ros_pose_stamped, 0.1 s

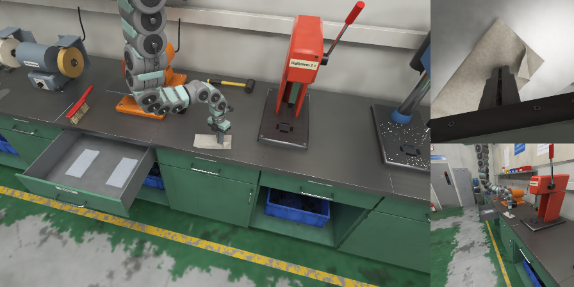R 410 -7 865, 1 -10 -99, 12 -99 10, 3. Base. Camera -257 -671 1876, 46 49 -74, 73 -69 0
pose: {position: {x: 0.4103, y: -0.0068, z: 0.8650}, orientation: {x: 0.997, y: 0.061, z: 0.002, w: 0.050}}
gripper: {position: 0.0034}
base: {forward: 0.0000, left: 0.0000, turn_left: 0.000}

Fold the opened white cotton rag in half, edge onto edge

pose: {position: {x: 0.4105, y: -0.0158, z: 0.8640}, orientation: {x: 0.998, y: 0.061, z: 0.003, w: 0.032}}
gripper: {position: 0.0344}
base: {forward: -0.0001, left: 0.0000, turn_left: 0.000}
